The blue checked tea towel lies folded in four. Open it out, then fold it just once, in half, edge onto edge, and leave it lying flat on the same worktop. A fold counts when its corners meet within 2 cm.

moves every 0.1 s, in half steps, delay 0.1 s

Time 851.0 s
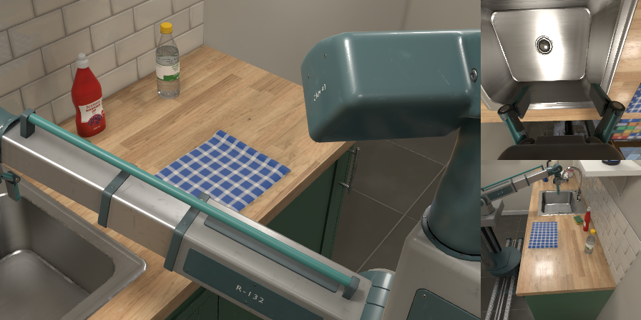C539 R393700453500600500561500580096e415649444

hold
B500497500
B500490500
B500481500
B500470500
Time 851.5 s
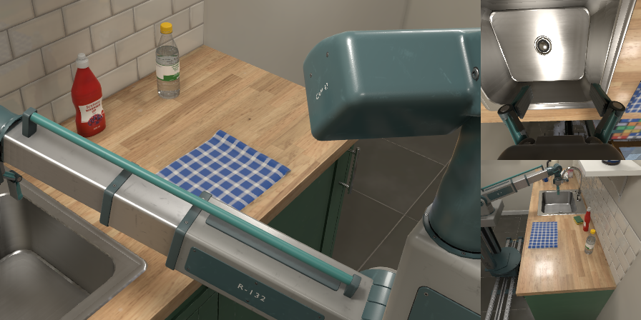C539 R394700455500600500561500580096e416649445

B500460500
B500452500
B500445500
B500439501
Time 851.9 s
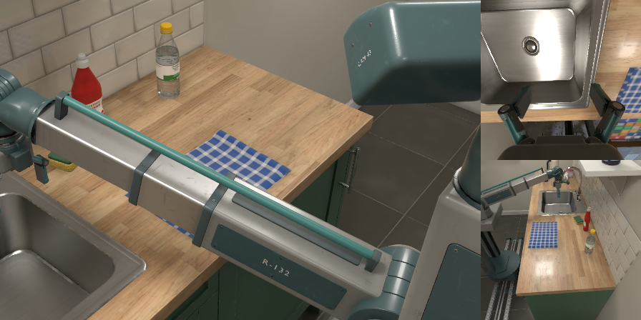C539 R404700469500600500561500580096e425649457

B500434501
B500430500
B500428500
B500427500
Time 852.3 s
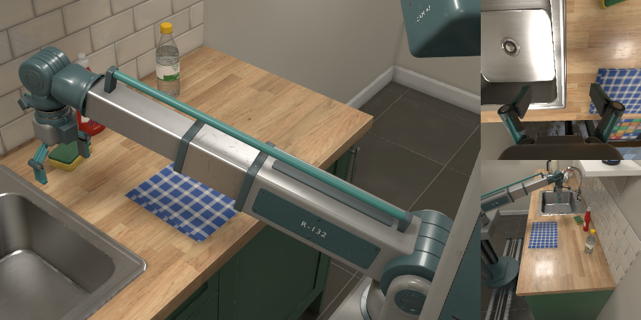C539 R421700491500600500561500580096e441649478

B500428500
B500431500
B500435501
B500439501
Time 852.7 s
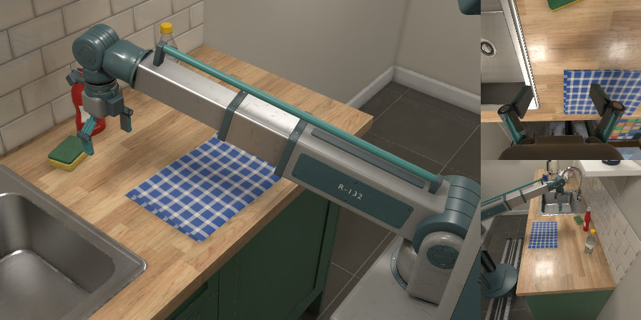C539 R439700514500600500561500580096e459649502

B500445500
B500453500
B499462500
B499472500
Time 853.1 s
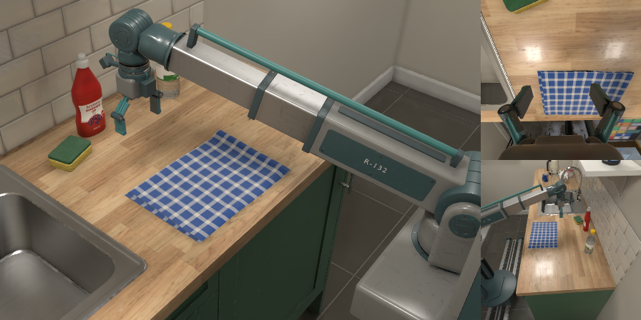C539 R452700531500600500560500580096e473649520

B500481500
B501491500
hold
hold
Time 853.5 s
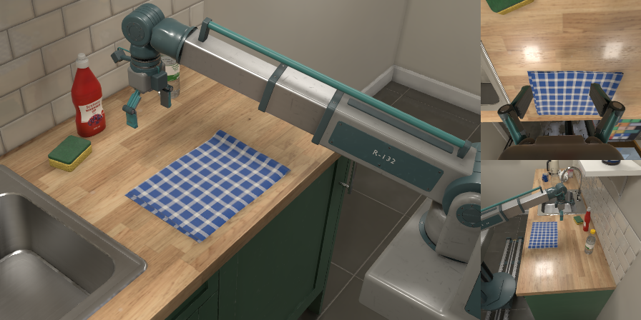C539 R456700537500600500560500580096e479649527

hold
hold
R525512492500508500500
R549524481500516500500
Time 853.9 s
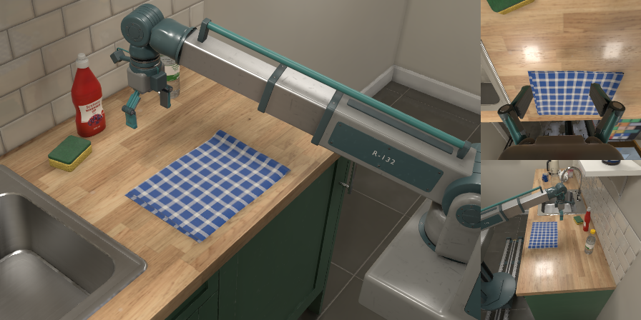C539 R456700536500600500560500580096e478649527

R580540470500526500500
R599548464500532500500
R610554459500536500500
R616556456500538500500
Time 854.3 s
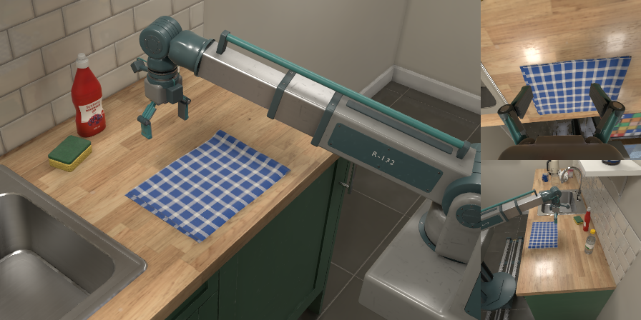C539 R467706532500600500570500571096e488653523

R616556456500538500500
R612554458500536500500
R599548461500532500500
R581540468500528500500
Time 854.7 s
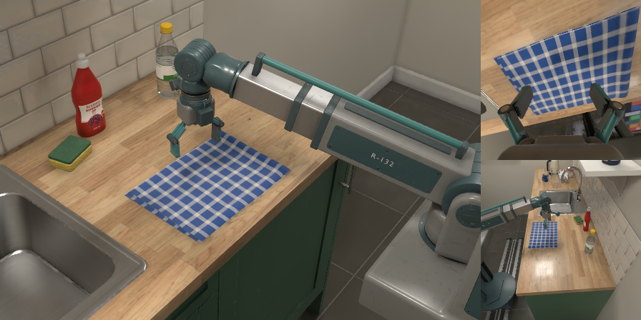C539 R485714526500600500583500556096e506661517

R555526478
hold
R512506495500504500500
hold
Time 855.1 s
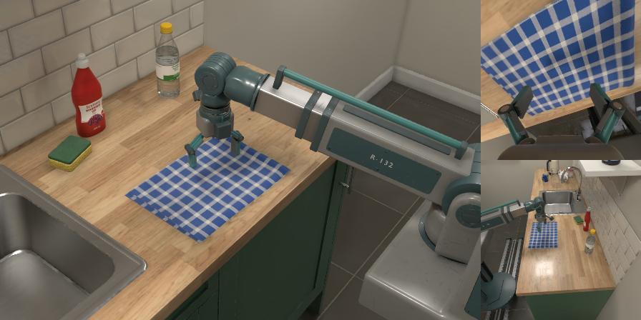C539 R494718522500600500588500547096e517666513

hold
hold
R494526502
R491552505
R488578505
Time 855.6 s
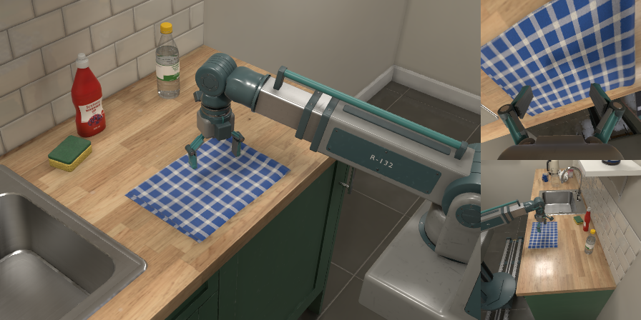C539 R494719522500600500589500546096e517666512

R490588506
R493582504
R496568501
R500546500
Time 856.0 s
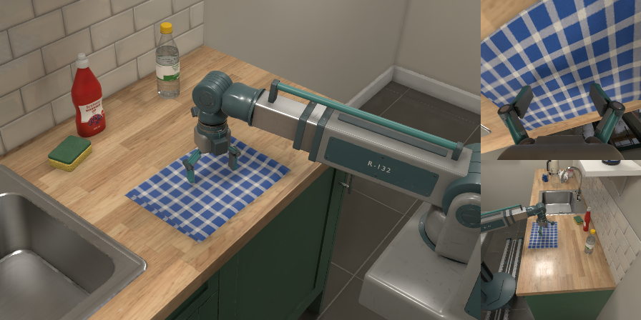C539 R492732523500600500589500547096e515677513

R500524500
hold
hold
hold
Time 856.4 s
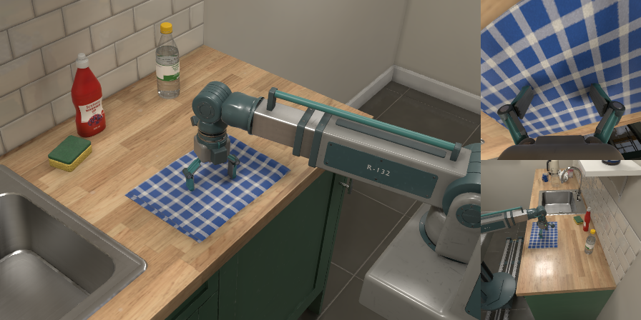C539 R492736523500600500589500547096e515681513

R483506507
R463504519500498500500
R440504532500496500500
R422504542500494500500
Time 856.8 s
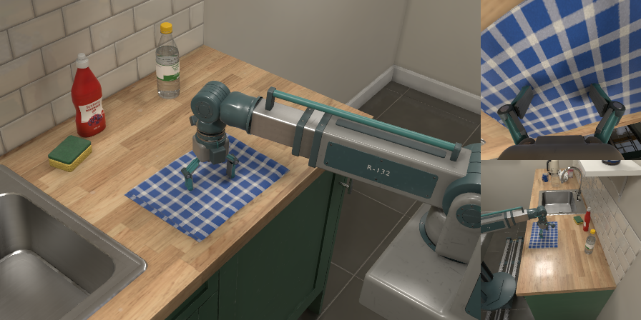C539 R491736524500600500588500547096e514681514

R412504545500494500500
R408504549500494500500
R405504549500494500500
R406504551498494501500
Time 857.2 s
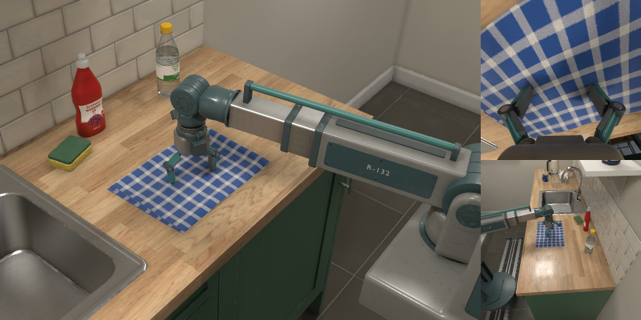C539 R479736530500600500587500549096e502681520

R406504551498492501500
R409504548
R416504544500494500500
R428504536501494502500
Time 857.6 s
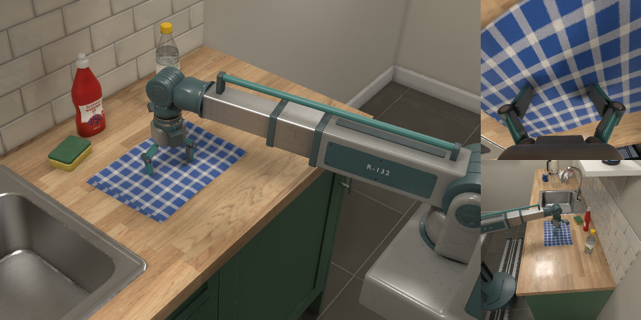C539 R465736537500600500585500552096e487680527

R452504527
hold
R488504508
hold
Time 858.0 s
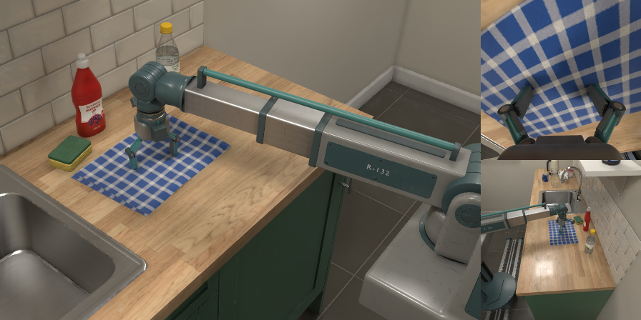C539 R456736542500600500584500554096e479680531

hold
hold
R498476494500502500497
R497450481500506500490
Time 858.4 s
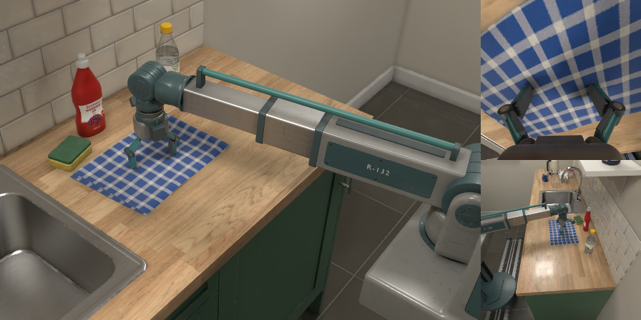C539 R456736542500600500584500554096e478680532

R496432450500514500490
R497430418500524500474
R497446388500532500500
R494460372500536500472
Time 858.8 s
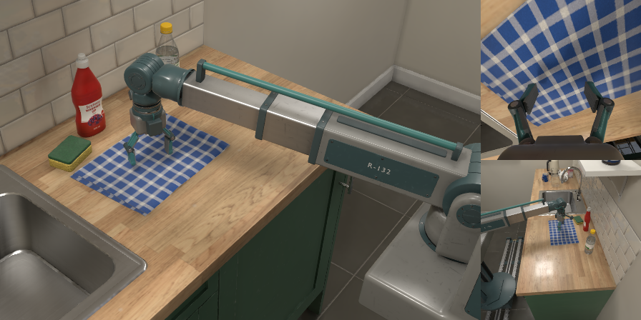C539 R455727534500600500588500548076e478673526

R494474366498538501500
R494482369498536501487
R496486384498534501500
R496490402499528498500
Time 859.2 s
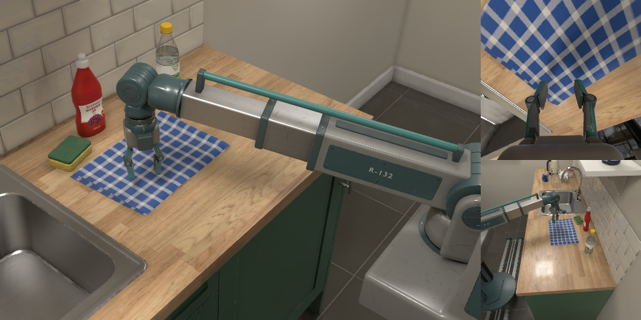C539 R454723514500600501596500529044e478669509

R499494435
R500498463499510498500
hold
hold
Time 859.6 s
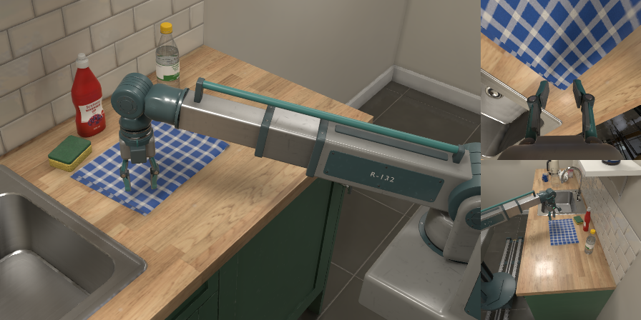C539 R454722504500600500598500519044e478668499

R500500500
hold
R500502503
R504516505
R511532509
R514546509
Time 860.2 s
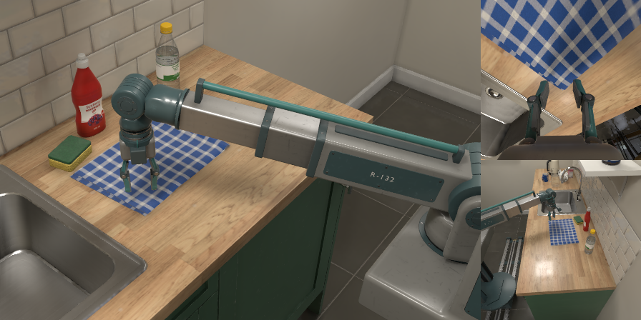C539 R454723504500600500598500519044e478668498

R514552509
R510548505
R505542503
R501528502
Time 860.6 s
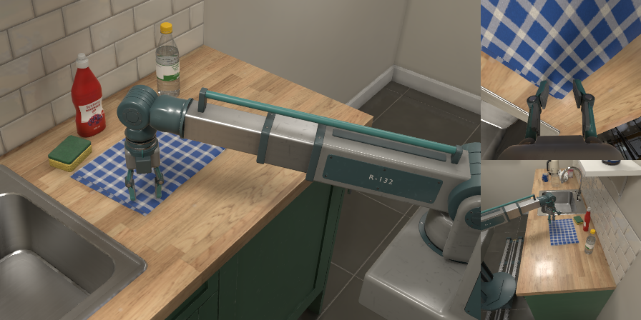C539 R456730505500600500598500519044e480674500

hold
R500506500
hold
hold
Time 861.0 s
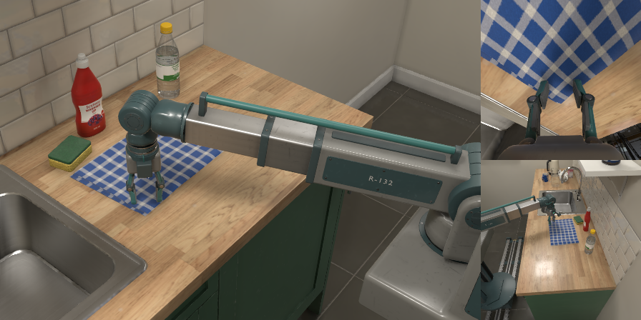C539 R456733505500600500598500519044e481677500

R500502500500500500500
R500502500500500500490
R497502500
R497500500500500500490
hold
R497502500500500500490
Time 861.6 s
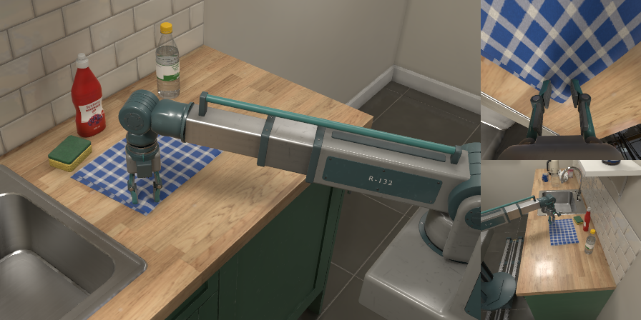C539 R456732505499600500598501519034e481677500

R497502500502500499490
R496502498502500499490
R496504498500500497490
R496504498499500498490
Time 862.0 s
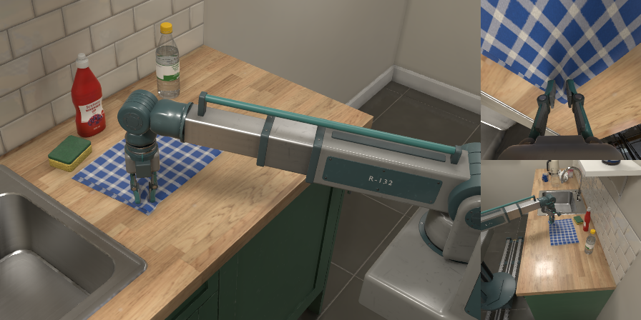C539 R455732505499600500598501519016e480677500

R497504500499500498493
R497504500500500500495
hold
hold
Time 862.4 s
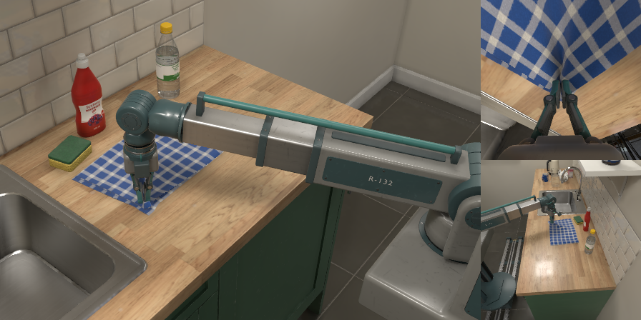C539 R455732505500600500598500519002e479677500

hold
R502478499500498500500
R503452500500494500500
R507418499500490500500
R513394499500484500500
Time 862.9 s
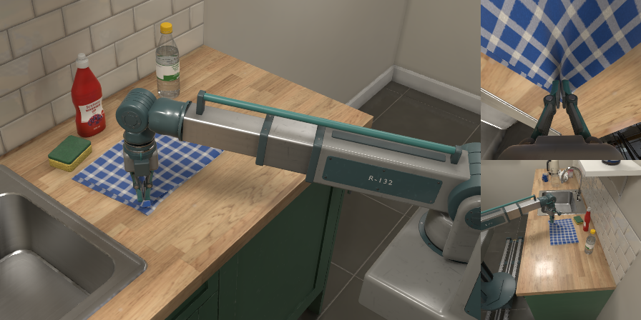C539 R455730505500600500598500520002e480675500

R522376504500478500500
R531368510500474500500
R544366523500470500500
R553370533502466499500
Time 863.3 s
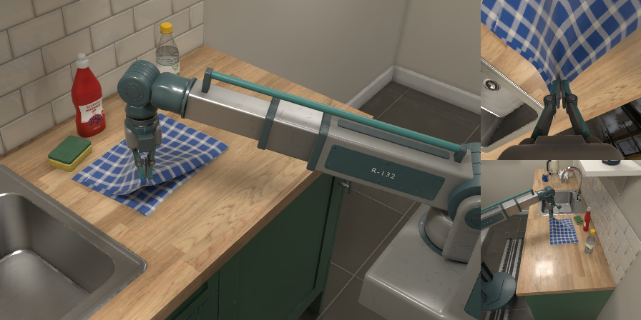C539 R458713505499600500595501530002e482660500

R565380547500464497500
R573388559500464497500
R579402569499464498500
R584412581500464500500
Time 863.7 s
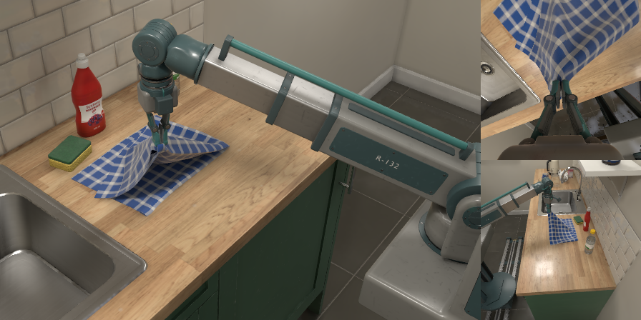C539 R467693511500600500588500547002e490644505

R588424588501464502500
R590434594504466505500
R590444599505466506500
R591454604507468508500
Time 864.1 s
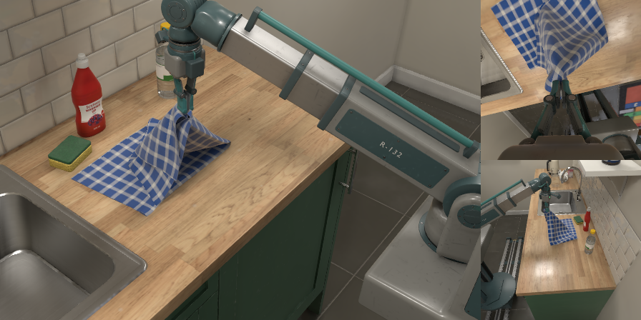C539 R480680524499600500578501563002e502633516

R591464609508468506500
R591472612507468505500
R590480615507470502500
R587488618506470500500
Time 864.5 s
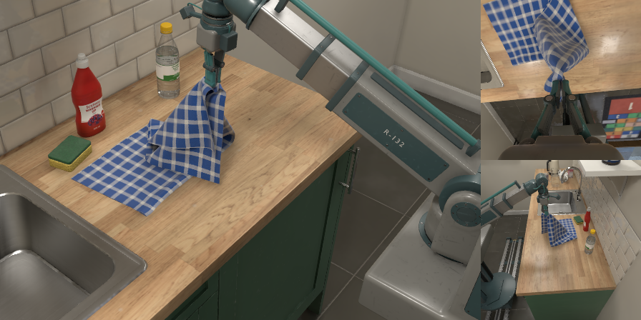C539 R494674541494600503566502575002e516628528

R586494619506470498500
R584502620505470496500
R584510620502468493500
R582518620499468493500
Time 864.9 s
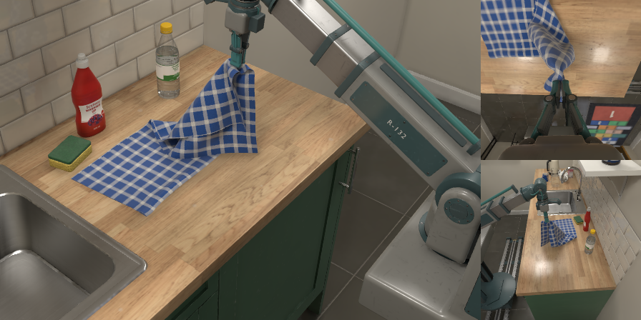C539 R507672559494600504553500585002e528627543

R579524620498468491500
R574532621496468493500
R572542621496468493500
R567552619496466493500
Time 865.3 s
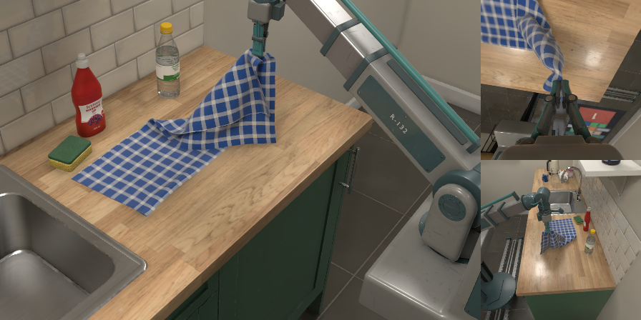C539 R519676578497600502538499593002e536629560

R562564616498466494500
R557574613500464497500
R550586605502464499500
R543598598502464499500
